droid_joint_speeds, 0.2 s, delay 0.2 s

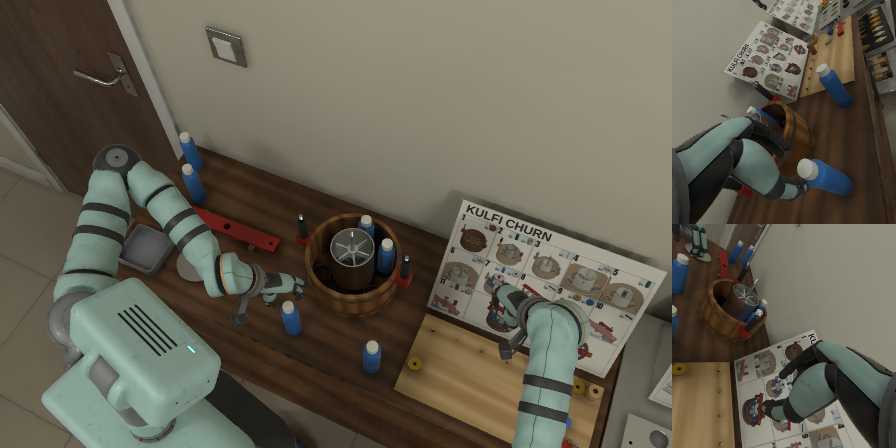R joints 67 72 -40 81 131 -88 -6, 559 -318 290, 0 0 -100, 59 81 0, 20, tips 13 16 105, 13 62 105, 6 37 62. L joints 92 59 -91 141 64 -75 105, 367 70 171, 0 0 -100, -85 52 0, 40, tips 13 -13 105, 17 -66 105, 3 -66 105. Torso joints 266. Base. Camera 64 -359 1352, 38 33 -86, 61 -79 -4

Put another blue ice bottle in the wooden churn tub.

[0.00, 0.01, 0.00, 0.01, 0.00, 0.00, 0.00, 0.75, 0.000, 0.000, 0.000, 0.000, 0.000, 0.000, 0.000, 0.000, 0.000, -0.23, -0.13, -0.07, -0.13, -0.28, 0.00, 0.02, 0.51, 0.000, 0.000, 0.000, 0.000, 0.000, 0.000, 0.000, 0.000, 0.000, 0.000, 0.000, 0.000, 0.00]
